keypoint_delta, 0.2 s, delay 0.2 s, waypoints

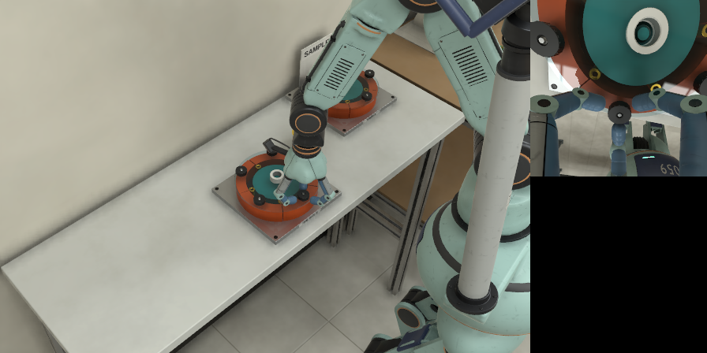R 91 1038 936, 0 100 0, 88 0 47, 35, tips 0 -25 133, 22 13 132, -22 13 132. Base. Camera 1932, 0 72 69, 100 -1 0

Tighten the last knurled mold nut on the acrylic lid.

R500501500536500468465499532t500500500i500500500m500500500 B500499500
